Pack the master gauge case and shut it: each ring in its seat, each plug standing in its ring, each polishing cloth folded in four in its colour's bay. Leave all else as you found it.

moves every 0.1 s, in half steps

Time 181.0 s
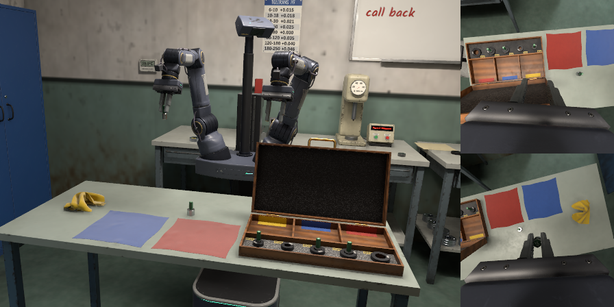C514 R429555636488593464406500533013e451501735 L538555600487594468407500536040e581508688

B507465500
B505476500
B503485500
hold
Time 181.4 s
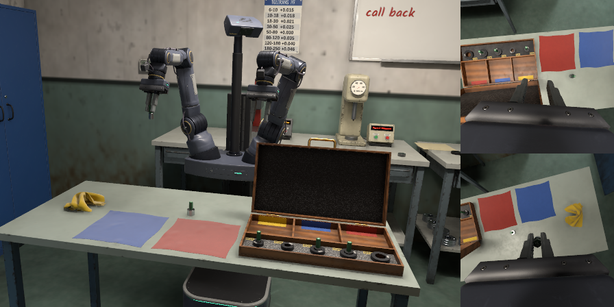C514 R418555636488593464406500533013e440501735 L526555600488594468407500537040e570508688

hold
hold
hold
hold
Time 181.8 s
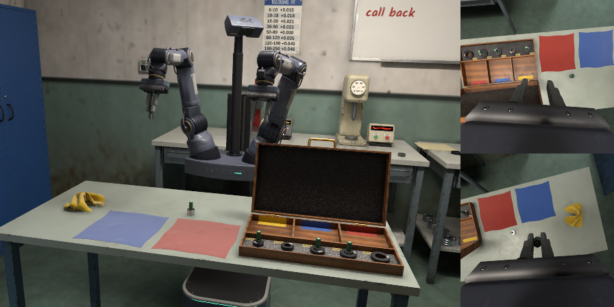C514 R418555636487592464406500533013e440501735 L526555600487594468407500536040e570508688

L486512510500502500500
L472526519502504500500
L451544528503506497500
L436556532505506497500
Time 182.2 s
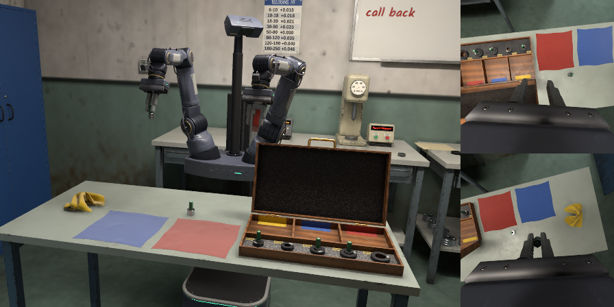C514 R418554636487592464406500533013e440501734 L521560602487594469408500539040e569508687

L430568535505508497500
L432568534506508499500
L435568536504508499500
L436568536504508499500
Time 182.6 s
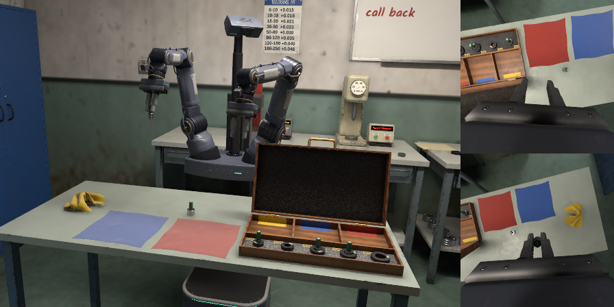C514 R418555636487593464406500533013e440501734 L506575609487596473410500544040e564509684

L436570534505510497500
L437572531505508497500
L439572529504506499500
L440570526502504500500
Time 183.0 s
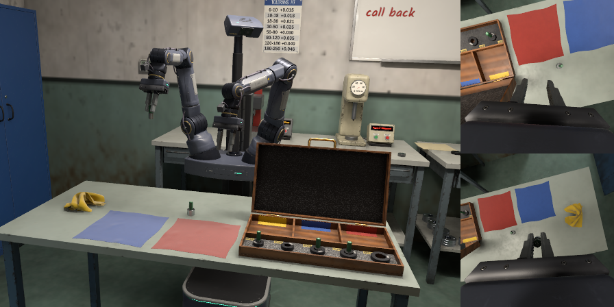C514 R418555636487593464406500533013e440501734 L493589615488597477413500549040e557511679

L441572528500504500500
L443572528500504500500
L445576527
L448574525500502502500
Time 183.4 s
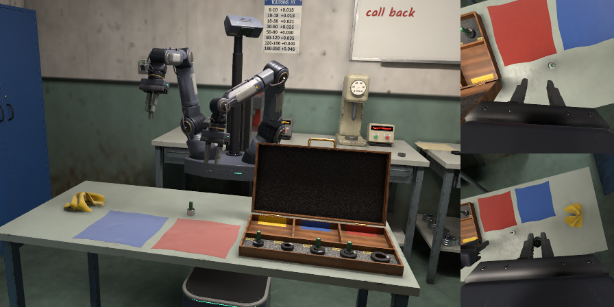C514 R418555636487592464406500533013e440501735 L481605620488597478414501551040e547514673

L454570521500504500500
L459568518502504500500
L460582514
L463596509
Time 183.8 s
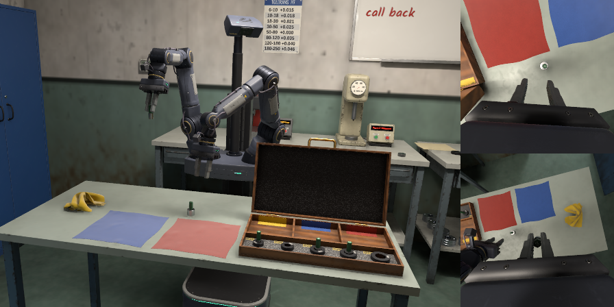C514 R418555636487592464406500533013e440501735 L472621624488597479415500552040e536520668

L474584502
L488554495
L497526497
hold
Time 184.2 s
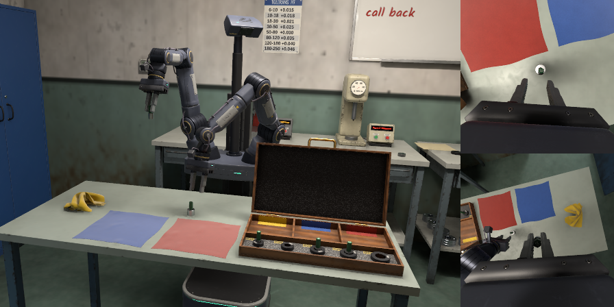C514 R418555636488593464406500533013e440501735 L468634623488597480415500552040e528527664

hold
hold
L502498500
hold
L498504499500502500500
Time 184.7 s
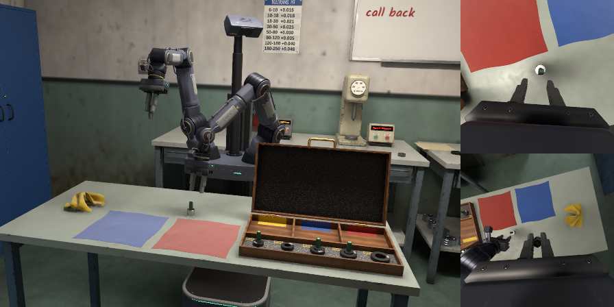C514 R418555636488593464406500533013e440501735 L468634623488597479415500552040e528527664

L493516496
L485528489498504500500
L480540484498506500500
L480542484
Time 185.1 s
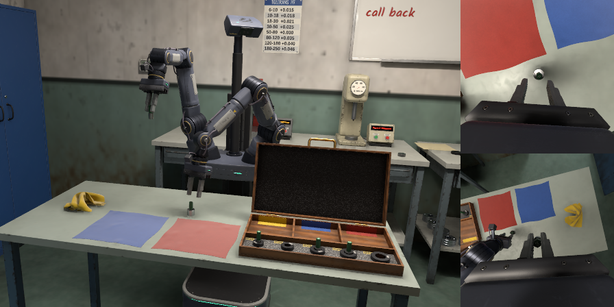C514 R418555636487592464406500533013e440501735 L465638621487597479416500554040e524531661

L488538491
L495532495e492526483
L497530497e494526483
L499528496e493522487
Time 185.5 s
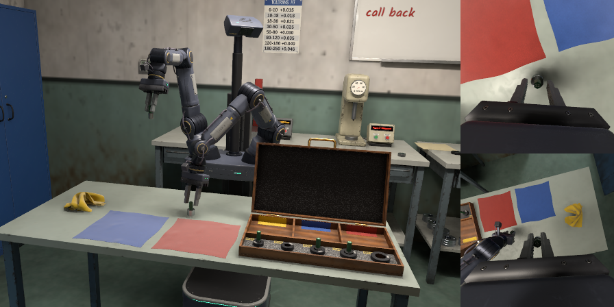C514 R418555636488592464406500533013e440501735 L463647619487597479417501555040e522537657

L500520498e492516494
L502514500e495510495
Le497504497
hold
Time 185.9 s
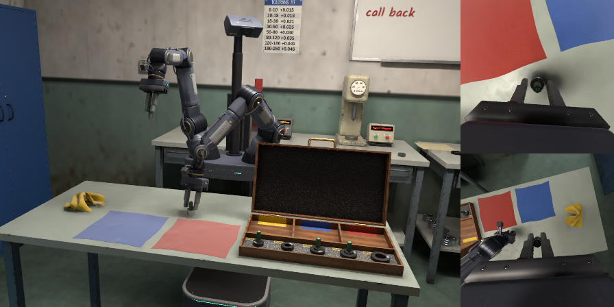C514 R418555636488592464406500533013e440501735 L462651618487597479417501555040e520539657

hold
L500498502500500502460
hold
L502498501500500500500
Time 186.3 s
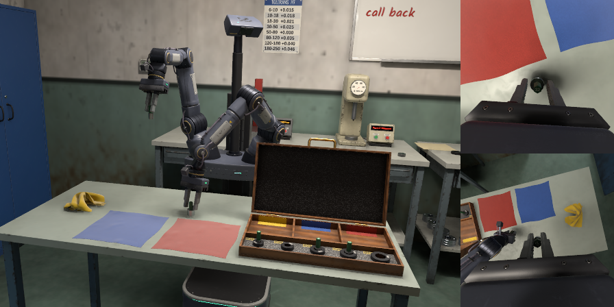C514 R418555636488593464406500533013e440501735 L462651618486597479417500555039e521539656

hold
hold
hold
hold
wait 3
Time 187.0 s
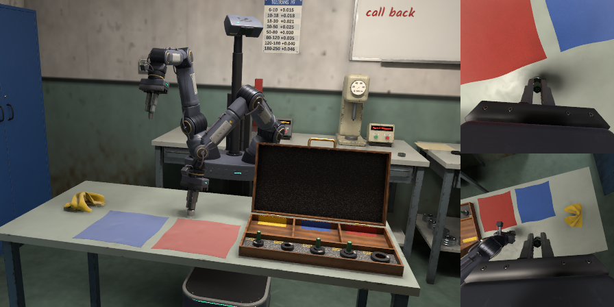C514 R418555636488593464406500533013e440501735 L462651618486597479417500555014e520539656

L500486500
L502470500
L507440496
L517418494500498500500
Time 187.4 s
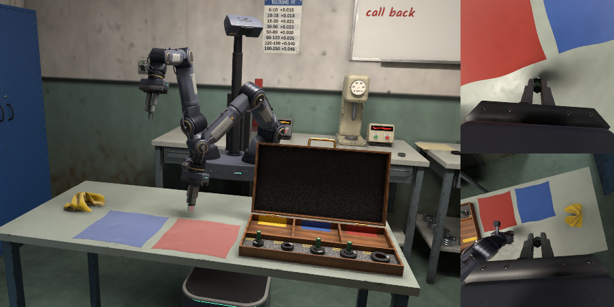C514 R418555636488593464406500533013e440501735 L463645618487597479417500555014e523536657

L524410490500496500500
L531420491500494500500
L534420488500492500500
L536418485500492500500
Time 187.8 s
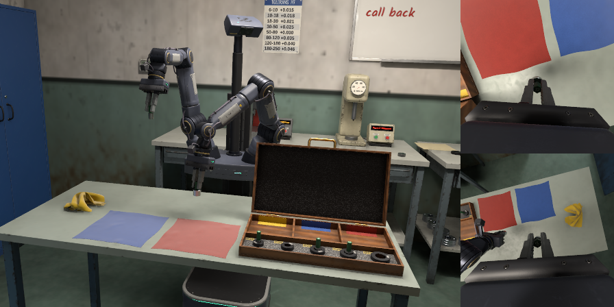C514 R418555636488593464406500533013e440501735 L469626615488597479414500551014e532527662

L537412483500492500500
L540408485500492500500
L542406486500492500500
L544408487500492500500
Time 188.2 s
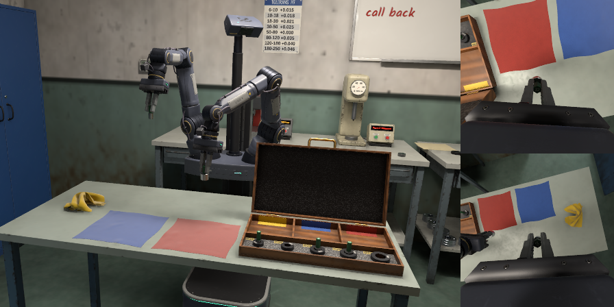C514 R418555636488593464406500533013e440501735 L477607611489597478411500547014e541520667

L546408487500492500500
L549410489500492500500
L549412489500492500500
L551412490500492500500
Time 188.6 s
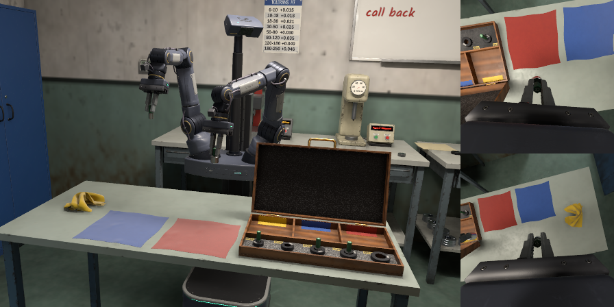C514 R418555636488593464406500533013e440501735 L487589609490597478409500541014e549514672

L552414492500492500500
L556416493500492500500
L559420490500492500500
L561426488500490500500
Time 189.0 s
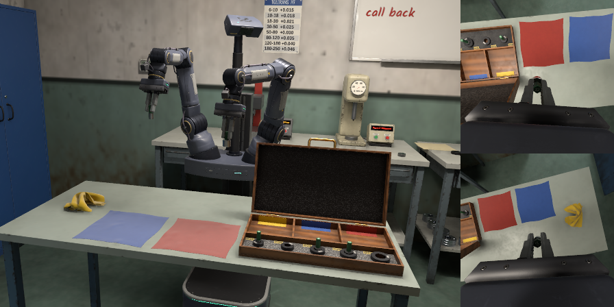C514 R418555636487592464406500533013e440501735 L499572607491597477407500536014e555511678

L566432484500490500500
L574436483500492500500
L582444481500492500500
L586452480498492499500
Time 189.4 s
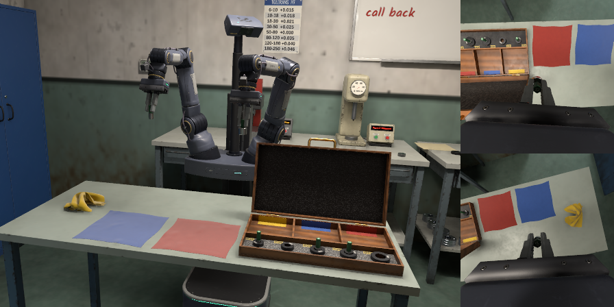C514 R418555636487593464406500533013e440501735 L514560602492597477405499530014e561510681

L587460477500492498500
L588466479500492500500
L572474483500494500500
L555480489500496500500
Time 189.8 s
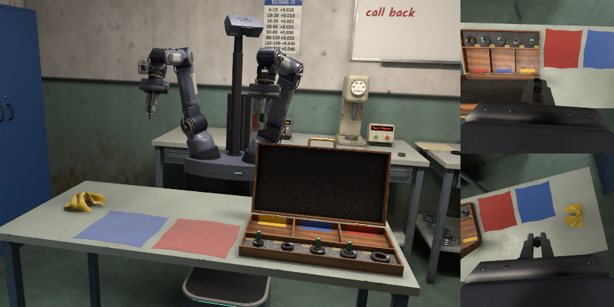C514 R418555636487592464406500533013e440501735 L530554598493597476403500526014e566510682

L528488496
hold
hold
hold
